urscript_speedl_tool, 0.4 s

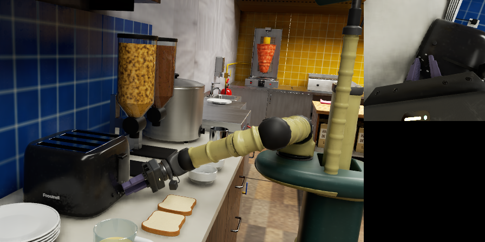R -150 461 1098, -86 39 -32, -17 -82 -55, 23. Camera 500, 1 20 98, 100 -6 0

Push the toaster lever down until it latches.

speedl(in_tool([0.005, -0.002, -0.009, 0.00, 0.01, 0.00]), a=5)
rq_move(172)
